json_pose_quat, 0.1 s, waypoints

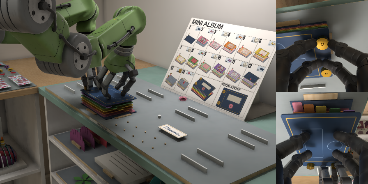R 400 62 883, 1 37 -93, -100 2 0, 37, tips 18 -26 146, 18 26 146, -18 26 147, -18 -26 147. L 384 171 879, 7 -1 -100, 17 99 0, 16, tips 18 16 147, 18 -16 147, -18 -6 143, -18 7 144. Base. Camera -225 -936 1277, 55 77 -32, 81 -58 1
{"right": {"position": [0.400, 0.062, 0.883], "rotation": [0.133, -0.688, 0.701, 0.131], "gripper": 0.037, "thumb": [0.018, -0.026, 0.146], "index": [0.018, 0.026, 0.146], "middle": [-0.018, 0.026, 0.147], "ring": [-0.018, -0.026, 0.147]}, "left": {"position": [0.384, 0.171, 0.879], "rotation": [0.037, 0.085, 0.996, -0.003], "gripper": 0.016, "thumb": [0.018, 0.016, 0.147], "index": [0.018, -0.016, 0.147], "middle": [-0.018, -0.006, 0.143], "ring": [-0.018, 0.007, 0.144]}, "base": [0.000, 0.000, 0.000]}

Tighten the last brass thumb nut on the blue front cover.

{"right": {"position": [0.399, 0.062, 0.881], "rotation": [0.134, -0.688, 0.701, 0.131], "gripper": 0.038, "index": [0.018, 0.028, 0.147]}, "left": {"position": [0.378, 0.160, 0.880], "rotation": [0.033, 0.429, 0.903, -0.016], "gripper": 0.000, "thumb": [0.018, 0.007, 0.143], "index": [0.019, -0.005, 0.143], "middle": [-0.018, -0.004, 0.142], "ring": [-0.018, 0.005, 0.143]}}
